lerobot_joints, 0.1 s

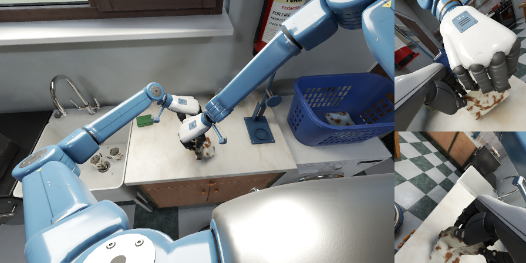R joints 107 -4 -141 104 59 -10 41, 545 154 1051, 9 -14 -98, 0 99 -15, 0, tips 21 54 177, 31 76 178, 5 74 178, -18 71 173, -39 73 155. L joints 48 47 -64 92 107 -57 -67, 669 149 1054, 0 -23 -97, 1 97 -23, 1, tips 22 -52 177, 32 -75 179, 5 -73 179, -18 -70 173, -39 -73 155. Torso joints 651. Camera 122 185 1791, 56 -5 -82, -9 -100 0
{"right_j1.pos": 107.4, "right_j2.pos": -4.2, "right_j3.pos": -141.2, "right_j4.pos": 104.0, "right_j5.pos": 59.0, "right_j6.pos": -10.1, "right_j7.pos": 41.3, "right_grip.pos": 0, "right_thumb_x.pos": 21.1, "right_thumb_y.pos": 53.8, "right_thumb_z.pos": 177.1, "right_index_x.pos": 30.8, "right_index_y.pos": 76.1, "right_index_z.pos": 178.2, "right_middle_x.pos": 5.0, "right_middle_y.pos": 74.2, "right_middle_z.pos": 178.2, "right_ring_x.pos": -18.1, "right_ring_y.pos": 70.5, "right_ring_z.pos": 172.7, "right_little_x.pos": -39.3, "right_little_y.pos": 73.1, "right_little_z.pos": 154.6, "left_j1.pos": 47.8, "left_j2.pos": 46.7, "left_j3.pos": -63.9, "left_j4.pos": 91.5, "left_j5.pos": 107.5, "left_j6.pos": -56.7, "left_j7.pos": -67.2, "left_grip.pos": 0, "left_thumb_x.pos": 21.6, "left_thumb_y.pos": -52.0, "left_thumb_z.pos": 177.3, "left_index_x.pos": 32.0, "left_index_y.pos": -74.5, "left_index_z.pos": 178.8, "left_middle_x.pos": 4.9, "left_middle_y.pos": -73.1, "left_middle_z.pos": 179.3, "left_ring_x.pos": -17.6, "left_ring_y.pos": -69.8, "left_ring_z.pos": 172.9, "left_little_x.pos": -39.4, "left_little_y.pos": -72.9, "left_little_z.pos": 155.0, "t1.pos": 651.0}

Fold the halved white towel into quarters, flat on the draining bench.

{"right_j1.pos": 106.9, "right_j2.pos": -11.9, "right_j3.pos": -143.0, "right_j4.pos": 98.3, "right_j5.pos": 74.1, "right_j6.pos": -10.6, "right_j7.pos": 31.3, "right_grip.pos": 0, "right_thumb_x.pos": 25.9, "right_thumb_y.pos": 94.6, "right_thumb_z.pos": 158.5, "right_index_x.pos": 28.0, "right_index_y.pos": 55.9, "right_index_z.pos": 169.0, "right_middle_x.pos": 6.3, "right_middle_y.pos": 62.4, "right_middle_z.pos": 172.3, "right_ring_x.pos": -17.9, "right_ring_y.pos": 69.8, "right_ring_z.pos": 172.4, "right_little_x.pos": -39.3, "right_little_y.pos": 73.0, "right_little_z.pos": 154.6, "left_j1.pos": 42.6, "left_j2.pos": 47.5, "left_j3.pos": -59.9, "left_j4.pos": 86.6, "left_j5.pos": 115.4, "left_j6.pos": -57.4, "left_j7.pos": -78.3, "left_grip.pos": 0, "left_thumb_x.pos": 25.5, "left_thumb_y.pos": -94.3, "left_thumb_z.pos": 158.5, "left_index_x.pos": 27.9, "left_index_y.pos": -52.2, "left_index_z.pos": 168.8, "left_middle_x.pos": 6.6, "left_middle_y.pos": -59.0, "left_middle_z.pos": 172.1, "left_ring_x.pos": -17.6, "left_ring_y.pos": -69.7, "left_ring_z.pos": 172.9, "left_little_x.pos": -39.3, "left_little_y.pos": -73.6, "left_little_z.pos": 155.0, "t1.pos": 651.7}
